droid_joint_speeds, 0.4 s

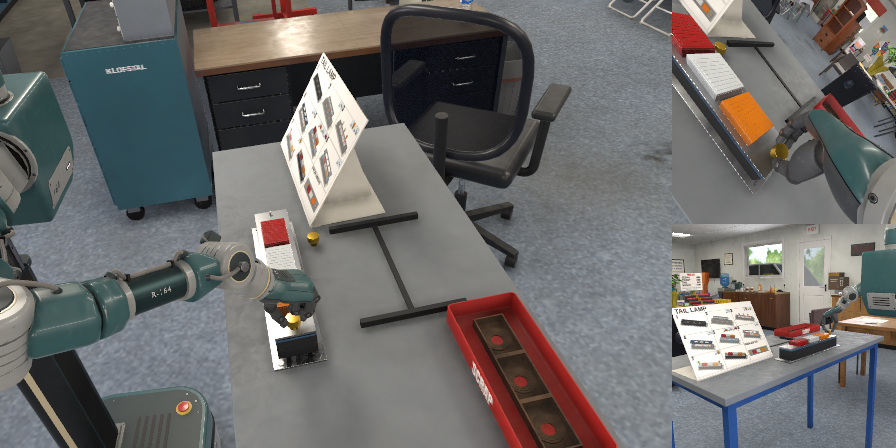R joints 102 68 -123 115 64 -35 32, 505 -213 93, 0 0 -100, 88 47 0, 19, tips 15 30 124, 24 64 125, 6 65 124, -10 42 56, -22 41 51. Torso joints 729. Base. Camera 548 -892 828, 5 78 -62, 99 -11 -5

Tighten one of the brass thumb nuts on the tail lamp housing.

[-0.31, -0.23, 0.35, 0.25, -0.81, -1.17, 2.02, 0.96, -0.001, 0.000, 0.003, 0.000, 0.000, 0.000, 0.000, 0.000, 0.000, 0.000, 0.000, 0.000, 0.000, 0.000, 0.000, -0.001, 0.000, 0.000, 0.000]
